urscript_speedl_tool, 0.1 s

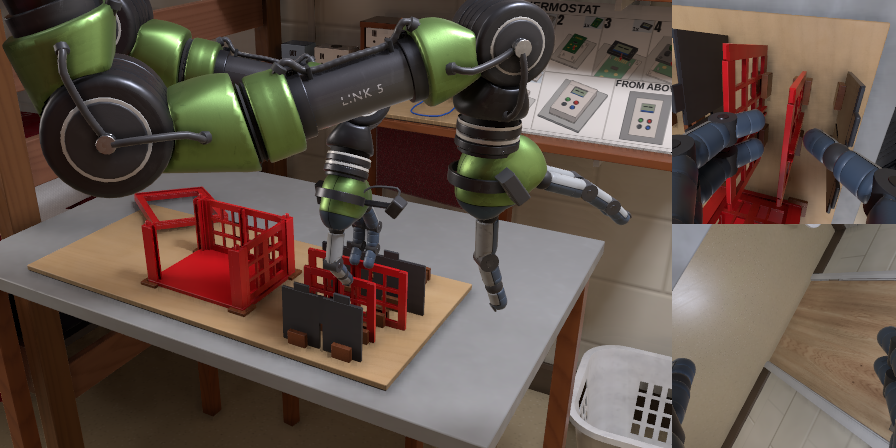R 219 347 687, 59 80 13, 78 -60 17, 126, tips 0 -75 146, 12 74 147, -12 74 147. L 20 495 943, 10 98 18, -49 21 -85, 27, tips 0 23 145, 12 -22 146, -12 -22 146. Base. Camera 626, -1 41 91, 100 1 0

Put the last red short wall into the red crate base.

speedl(in_tool([0.000, 0.000, 0.000, 0.00, 0.00, 0.00]), a=5) # right
rq_move(0) # right
set_thumb([0.000, 0.000, 0.000]) # right
set_index([0.000, 0.000, 0.000]) # right
set_middle([0.000, 0.000, 0.000]) # right
speedl(in_tool([0.006, 0.006, 0.043, 0.00, 0.00, 0.00]), a=5) # left
rq_move(199) # left
set_thumb([0.000, 0.000, 0.000]) # left
set_index([0.000, 0.000, 0.000]) # left
set_middle([0.000, 0.000, 0.000]) # left
set_base([0.000, 0.000, 0.00])
